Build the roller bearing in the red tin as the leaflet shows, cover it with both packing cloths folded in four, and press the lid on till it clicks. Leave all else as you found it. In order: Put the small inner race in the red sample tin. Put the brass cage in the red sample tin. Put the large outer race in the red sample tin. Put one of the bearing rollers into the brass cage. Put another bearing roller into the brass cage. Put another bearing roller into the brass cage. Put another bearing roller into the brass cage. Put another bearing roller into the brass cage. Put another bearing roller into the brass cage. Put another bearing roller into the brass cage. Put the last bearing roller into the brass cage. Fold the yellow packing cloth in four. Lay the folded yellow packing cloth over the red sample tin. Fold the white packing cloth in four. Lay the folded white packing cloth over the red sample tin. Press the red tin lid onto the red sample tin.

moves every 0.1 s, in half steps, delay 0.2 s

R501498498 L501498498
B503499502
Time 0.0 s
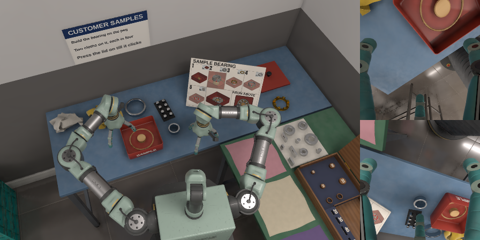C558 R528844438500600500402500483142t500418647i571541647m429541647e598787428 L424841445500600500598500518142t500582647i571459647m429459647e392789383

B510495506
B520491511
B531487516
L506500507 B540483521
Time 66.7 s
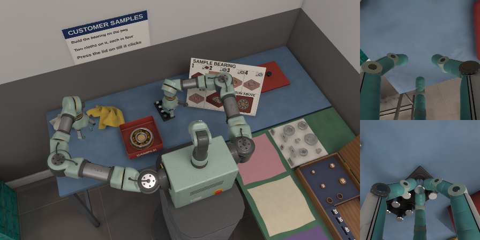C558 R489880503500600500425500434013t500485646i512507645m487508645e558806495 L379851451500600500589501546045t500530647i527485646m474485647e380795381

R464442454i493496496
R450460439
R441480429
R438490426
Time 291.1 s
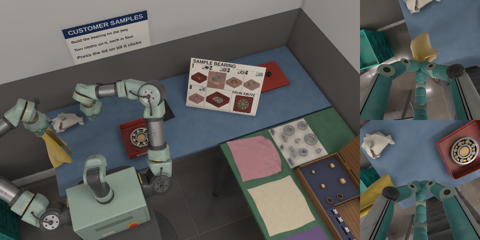C558 R401809451492597524576522438000t500494647i505503647m495504648e475740428 L345808431491597524585495553000t500508643i509496644m493498643e307764364

hold
hold
hold
hold
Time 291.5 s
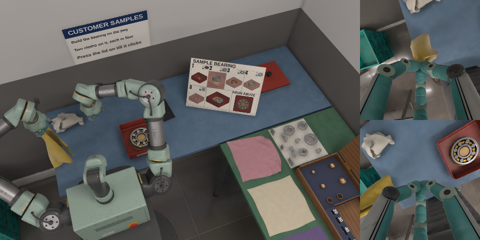C558 R401809451492597524576522438000t500494647i505503647m495504648e475740428 L345808431491597524585495553000t500508643i509496644m493498643e307764364

hold
hold
hold
hold
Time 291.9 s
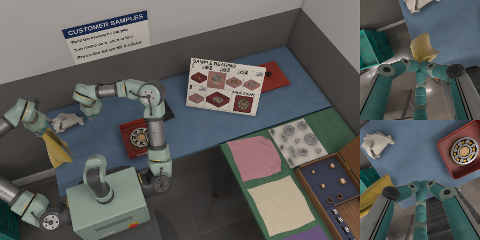C558 R401809451492597524576522438000t500494647i505503647m495504648e475740428 L345808431491597524585495553000t500508643i509496644m493498643e307764364

hold
hold
hold
hold
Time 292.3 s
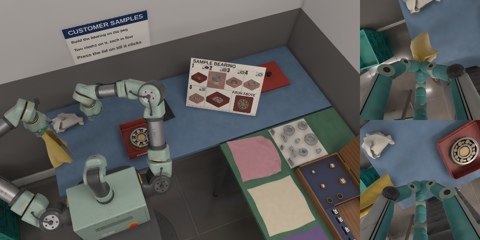C558 R401809451492597524576522438000t500494647i505503647m495504648e475740428 L345808431491597524585495553000t500508643i509496644m493498643e307764364

hold
hold
hold
hold
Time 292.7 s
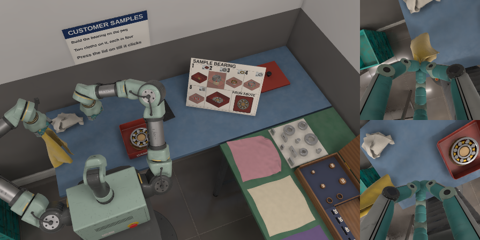C558 R401809451492597524576522438000t500494647i505503647m495504648e475740428 L345808431491597524585495553000t500508643i509496644m493498643e307764364

hold
hold
hold
hold
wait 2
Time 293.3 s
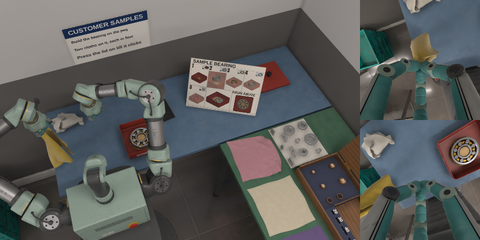C558 R401809451492597524576522438000t500494647i505503647m495504648e475740428 L345808431491597524585495553000t500508643i509496644m493498643e307764364

hold
hold
hold
hold
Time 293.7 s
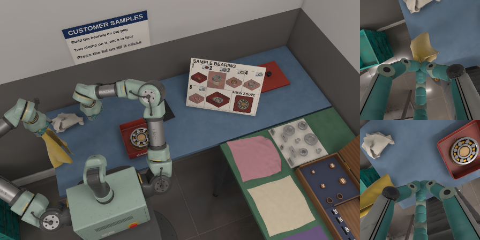C558 R401809451492597524576522438000t500494647i505503647m495504648e475740428 L345808431491597524585495553000t500508643i509496644m493498643e307764364

hold
hold
hold
hold
hold
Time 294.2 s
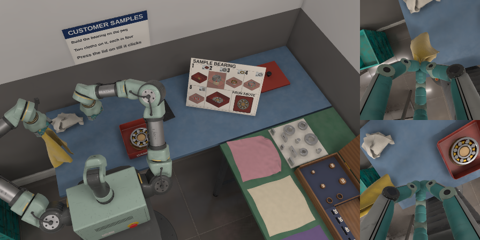C558 R401809451492597524576522438000t500494647i505503647m495504648e475740428 L345808431491597524585495553000t500508643i509496644m493498643e307764364

hold
hold
hold
hold
hold
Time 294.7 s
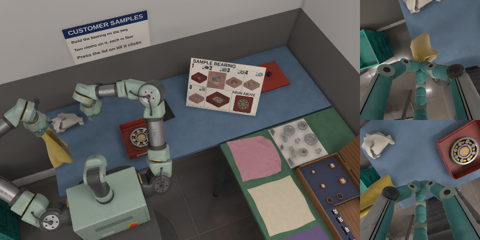C558 R401809451492597524576522438000t500494647i505503647m495504648e475740428 L345808431491597524585495553000t500508643i509496644m493498643e307764364

hold
hold
hold
hold
hold
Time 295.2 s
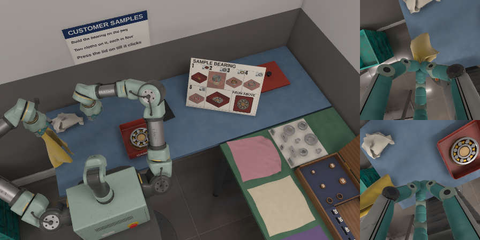C558 R401809451492597524576522438000t500494647i505503647m495504648e475740428 L345808431491597524585495553000t500508643i509496644m493498643e307764364

hold
hold
hold
hold
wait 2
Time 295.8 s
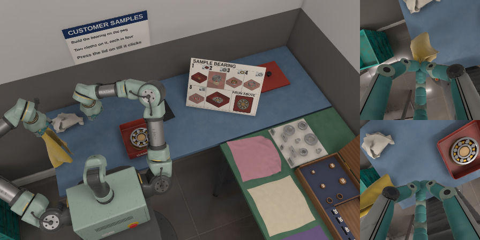C558 R401809451492597524576522438000t500494647i505503647m495504648e475740428 L345808431491597524585495553000t500508643i509496644m493498643e307764364

hold
hold
hold
hold
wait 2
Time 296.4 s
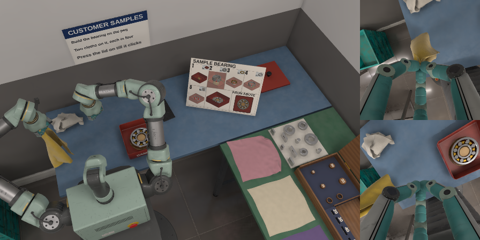C558 R401809451492597524576522438000t500494647i505503647m495504648e475740428 L345808431491597524585495553000t500508643i509496644m493498643e307764364

hold
hold
hold
hold
hold
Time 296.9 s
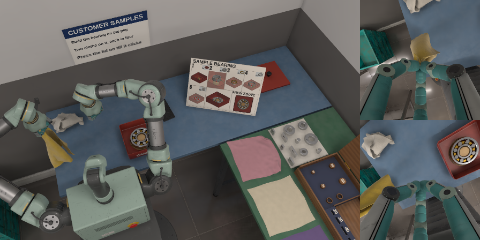C558 R401809451492597524576522438000t500494647i505503647m495504648e475740428 L345808431491597524585495553000t500508643i509496644m493498643e307764364

hold
hold
hold
hold
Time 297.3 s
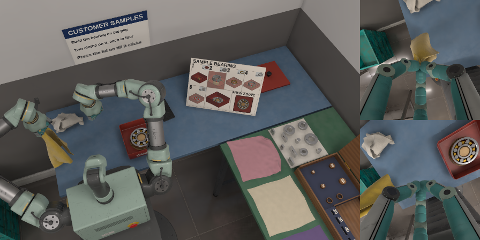C558 R401809451492597524576522438000t500494647i505503647m495504648e475740428 L345808431491597524585495553000t500508643i509496644m493498643e307764364

hold
hold
hold
hold
hold
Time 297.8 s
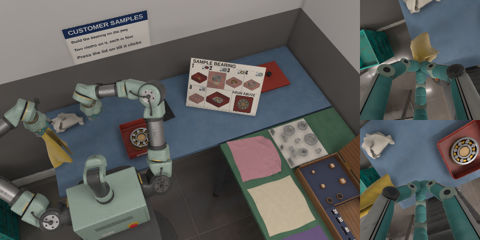C558 R401809451492597524576522438000t500494647i505503647m495504648e475740428 L345808431491597524585495553000t500508643i509496644m493498643e307764364

hold
hold
hold
hold
hold
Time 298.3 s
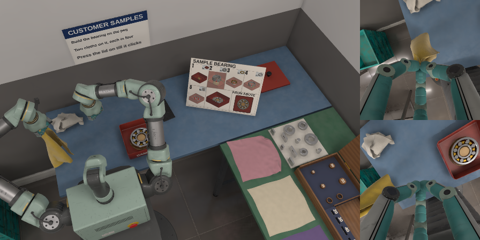C558 R401809451492597524576522438000t500494647i505503647m495504648e475740428 L345808431491597524585495553000t500508643i509496644m493498643e307764364

hold
hold
hold
hold
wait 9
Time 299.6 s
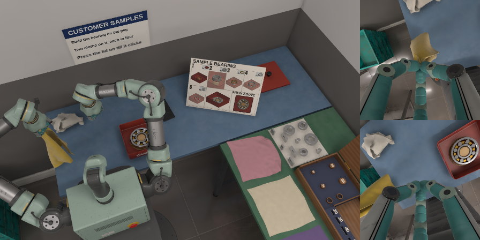C558 R401809451492597524576522438000t500494647i505503647m495504648e475740428 L345808431491597524585495553000t500508643i509496644m493498643e307764364

hold
hold
hold
hold
hold
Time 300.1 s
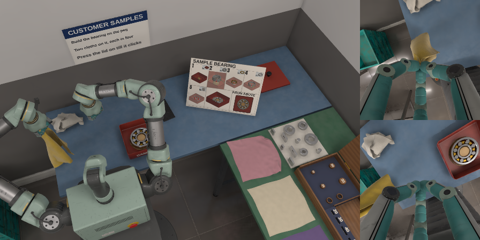C558 R401809451492597524576522438000t500494647i505503647m495504648e475740428 L345808431491597524585495553000t500508643i509496644m493498643e307764364

R506500500t500515492i482490488m518488487 L505496498500498500500
R508502503500504500500t500516491i480489486m519487486 L507492498503494499500
R514506507497510501500t500512493i485492490m514490489 L513488500503488497500
R518510509497514503500t500504497i494497496m505496495 L516484502506482496500
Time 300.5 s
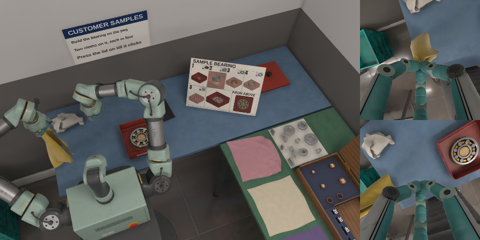C558 R402809451492597524575522438000t500494647i506503647m495504648e476740428 L346808430491597524584495554000t500508643i509496644m493498643e307764364

R525516513495520502500t500495499i504503499m496501499 L521480501507476494500
R530520517493524502500t500498499i502501499m498500499 L525476503509470493500
R536526524491530501500t500493500i507504500m494503500 L529472502510464491500
R540530525490534503500t500496500i504502500m497502500 L533472504512462492500
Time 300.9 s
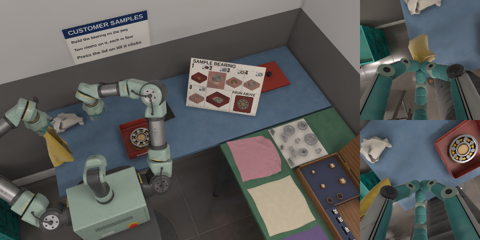C558 R405811454493597522568521430002t500491647i508504646m492505647e478741429 L348805431491596526577490563000t500508643i509496644m494498643e308763365

R541532528490536503500t500492500i507504500m493504500 L535470504512460492500
R543532527490536503500t500497500i503502500m497502500 L535472504512460492500
R543532529490536503500t500494500i506504500m493503500 L536472507512460490500
R543530529490536505500t500497500i504502500m496502500 L538474508512460490500e520494527
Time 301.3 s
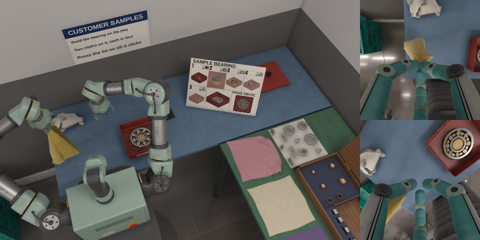C558 R411817458496598517553517417016t500484647i514508646m487508647e481744433 L353801432489595530560482578000t500508643i509496644m494498643e311760367

R541532528490538505500t500494500i506503500m494503500 L540476508512460490500
R537532527490538503500t500497500i503502500m497502500 L540478508510460489500
R535534526490538503500t500494500i505503500m494503500 L538482508509460488500
R531534524490536503500t500496500i503502500m497502500 L536486507507460486500
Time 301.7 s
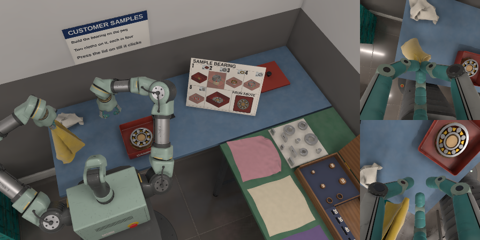C558 R417822463497599513536513408026t500479647i518510646m482510647e485747435 L359797434488593534542474587000t500508643i509496644m494498643e313759370

R527536525491536501500t500495500i504502500m496503500 L534488506506460485500
R525536524494538500500i503502500m497502500 L533490508506460485500
R521536523496538500500t500497500i503502500 L535490509506460485500
R521536523496538500500t500497500i503502500m497501500e507538528 L535492509506460485500
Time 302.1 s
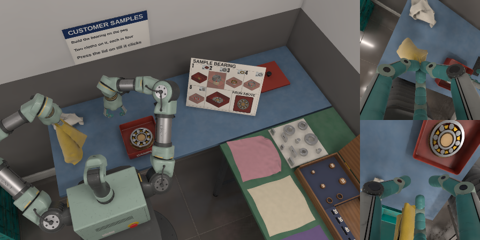C558 R422829468498600507512508401037t500473647i523513646m477514647e488752439 L365795436487593535515467593000t500508643i509496644m494498643e318757375

R518536521496538500500t500498500m498501500 L540492508506460485500
R515538523496538500500t500498500i502501500m498501500 L540494508506458485500
R514538525496538500500e500540528 L541496509506460485500
R512540524496538500500t500498500i502501500m498501500e502548530 L540496508506460485500
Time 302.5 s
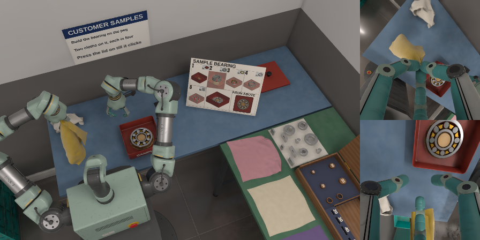C558 R425835472499600505490505401043t500470647i526515646m474515647e489757443 L371794438487593535490464593000t500508643i509496644m494498643e323756379

R513540522496538500500e502546529 L541496511506460485500
R511540521496538499500t500498500i502501500m498501500e497542525 L541496511506460485500
R510536519498536499500e495532519 L539496510506462485500
R509532516498532499500e494528517 L536496507507464486500
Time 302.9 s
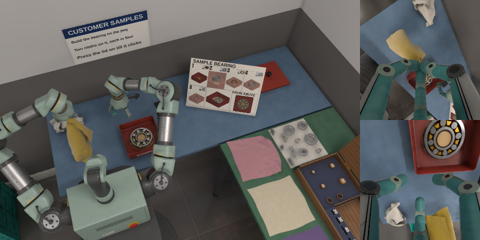C558 R427842475500600502471502404047t500468647i527516646m473516647e490763447 L377794440487593534468463587000t500508643i509496644m494498643e326756383

R508526514497526501500t500499500m499501500e493522512 L530496507507468488500
R507520511497522501500e494520511 L524498505503474491500
R505514508498516499500 L518498503503482492500
R503508503 L513498500502488494500
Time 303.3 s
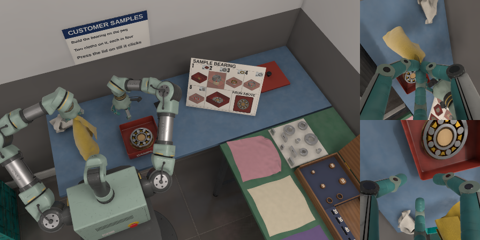C558 R429847479500600501454501411050t500467647i528516646m472516647e490767449 L383794441487593535448463578000t500508643i509496644m494498643e331756387

R502504501500506500500
hold
hold
hold
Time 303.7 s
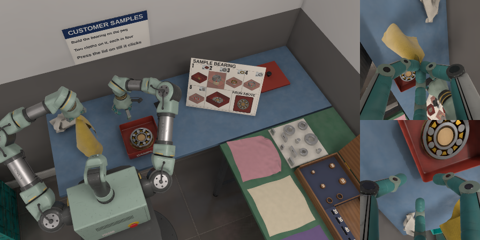C558 R429849480501600500449500414050t500467647i528516646m471517647e490769450 L385794442488593535442464573000t500508643i509496644m494498643e333757389

hold
hold
hold
R499496497 L497498497
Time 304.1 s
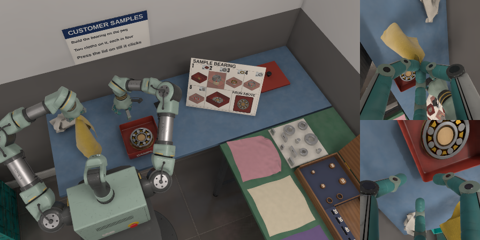C558 R429849480500600500448500414050t500467647i528516646m471517647e490769450 L385794442488593535442464573000t500508643i509496644m494498643e333757389

hold
hold
hold
R499498497
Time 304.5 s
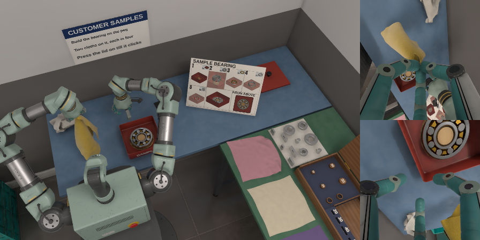C558 R429849480500600500448500414050t500467647i528516646m471517647e490769450 L385794442488593535442464573000t500508643i509496644m494498643e333757389

hold
hold
hold
hold
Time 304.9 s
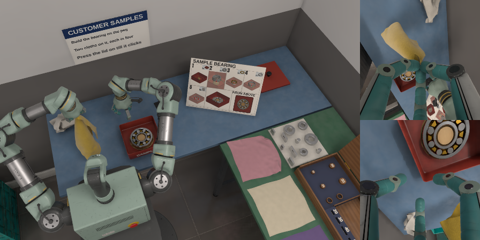C558 R429849480500600500448500414050t500467647i528516646m471517647e490769450 L385794442488593535442464573000t500508643i509496644m494498643e332757389

hold
hold
hold
hold
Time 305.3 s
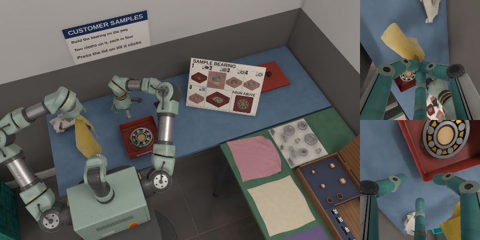C558 R429849480500600500448500414050t500467647i528516646m471517647e490769450 L385794442488593535442464573000t500508643i509496644m494498643e332757389

hold
hold
hold
hold
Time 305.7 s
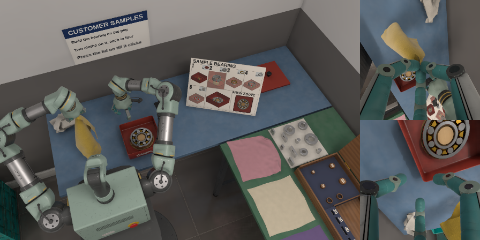C558 R429849480500600500448500414050t500467647i528516646m471517647e490769450 L385794442488593535442464573000t500508643i509496644m494498643e332757389

hold
hold
hold
L501498496497498503500
L501496496496498505500
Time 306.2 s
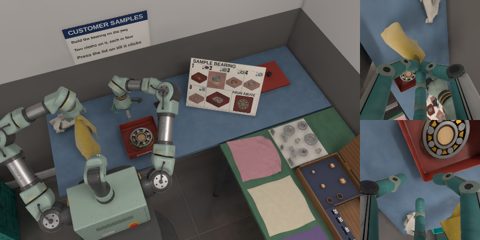C558 R429849480500600500448500414050t500467647i528516646m471517647e490769450 L385794442488593535442464573000t500508643i509496644m494498643e332757389

L503496497490498509500
L504496500487498512500
L506498500481496516500
L509498499477494521500
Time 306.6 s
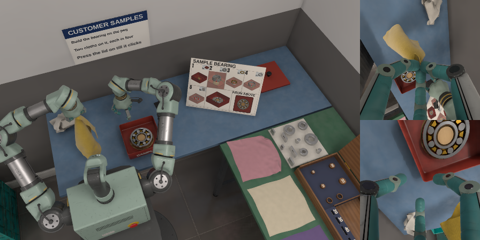C558 R429849480500600500448500414050t500467647i528516646m471517647e490769450 L385794442484593532443465574000t500508643i509496644m494498643e334755389

L511498500471492526500
L511498500471492527500
L511496500471492527500
L510498497471494526500
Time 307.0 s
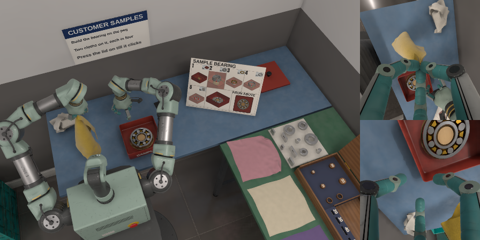C558 R429849480500600500448500414050t500467647i528516646m471517647e490769450 L386794442472594518444469577000t500508643i509496644m494498643e344750391

L507498498475496523500
L505498498480496518500
L503498497486496514500
L501496496492498510500
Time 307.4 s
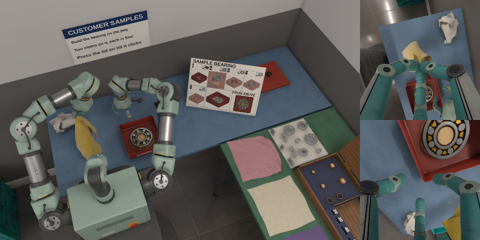C558 R429849480500600500448500414050t500467647i528516646m471517647e490769450 L387794442457590500446474580000t500508643i509496644m494498643e362744393

hold
L499498497
hold
hold
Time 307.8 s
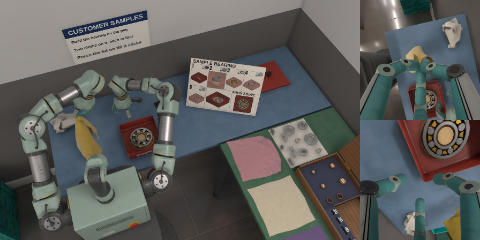C558 R429849480500600500448500414050t500467647i528516646m471517647e490769450 L388793442453588496446475580000t500508643i509496644m494498643e366744393

hold
hold
hold
hold
hold
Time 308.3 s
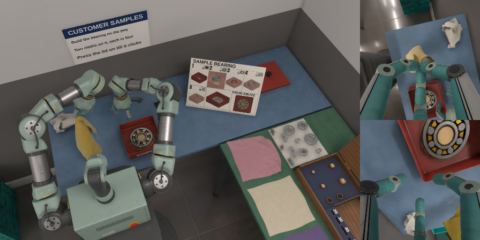C558 R429849480500600500448500414050t500467647i528516646m471517647e490769450 L388794442453588496446475580000t500508643i509496644m494498643e367744393

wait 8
L495500496
R497498497 L491504495
R495498496 L484512496
R491498495 L478518496
R489498496 L472526496
R487500495 L465532496498500499500
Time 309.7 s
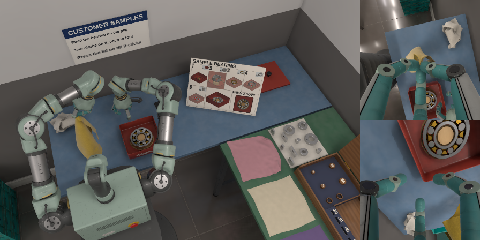C558 R429850480500600500448500414050t500467647i528516646m471517647e489769450 L386795442453588496446475580000t500508643i509496644m494498643e364745393

R485500494 L459540495
R483502494 L455548496499504497500
R479502492 L451556495498510495500
R477504492 L450562496496516494500
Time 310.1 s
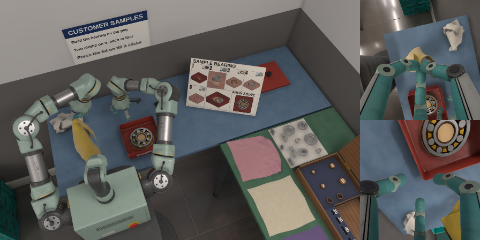C558 R427850479500600500448500414050t500467647i528516646m471517647e487769450 L380801442453588495446476581000t500508643i509496644m494498643e357748395

R476504491 L450564496494518493500
R474504488 L452564497494518493500
R473506488 L455564496495518492500e433554509
R471508487 L455564496495518492500
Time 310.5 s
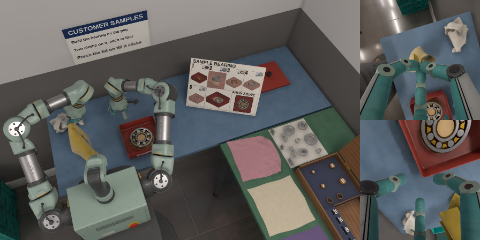C558 R423851479500600500448500414050t500467647i528516646m471517647e484770451 L372811442456590497452479585000t500508643i509496644m494498643e345755396

R469508486 L453564495495518492500
R468510484 L452566497494518493500
R466510481 L452564497496518494500
R466512481 L452564497496520494500
